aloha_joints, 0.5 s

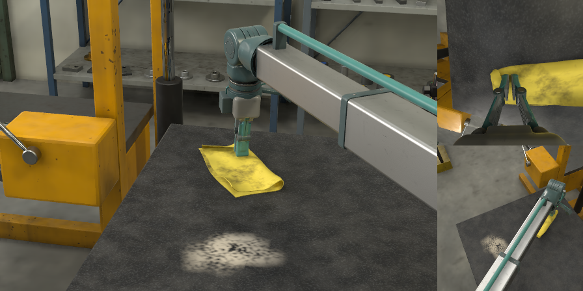R joints -34 89 263 270 -1 -83 102, 893 565 897, 10 4 -99, -92 -38 -10, 5. Torso joints 655. Base. Camera -442 364 1547, 89 17 -43, 19 -98 1
[-0.596, 1.549, 0.263, 0.270, -0.021, -1.447, 1.781, 0.05, 0.655, 0.000, 0.000, 0.000]

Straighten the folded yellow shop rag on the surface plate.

[-0.595, 1.550, 0.263, 0.271, -0.021, -1.449, 1.780, 0.17, 0.655, 0.000, 0.000, 0.000]
